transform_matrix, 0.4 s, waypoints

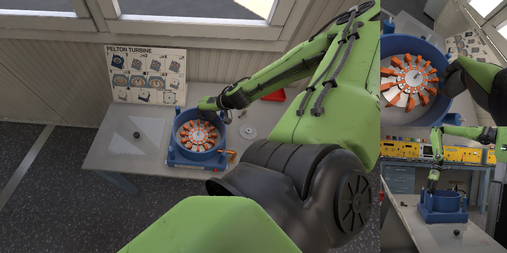R 399 -357 152, 5 -12 -99, 92 40 0, 15, tips 15 32 125, 24 62 126, 6 61 125, -10 41 60. Base. Head -37 57. Camera 105 -43 735, 43 -33 -84, -61 -80 0
matrix: -0.395 0.917 0.052 0.399 0.909 0.399 -0.118 -0.357 -0.129 0.000 -0.992 0.152; gripper: 0.015; thumb: 0.015 0.032 0.125; index: 0.024 0.062 0.126; middle: 0.006 0.061 0.125; ring: -0.010 0.041 0.060
base: 0.000 0.000 0.000
head: -0.651 1.001

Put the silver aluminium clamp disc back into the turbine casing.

matrix: -0.399 0.916 0.044 0.396 0.909 0.401 -0.114 -0.358 -0.122 -0.005 -0.993 0.190; thumb: 0.016 0.032 0.125; index: 0.024 0.062 0.125; ring: -0.010 0.041 0.066
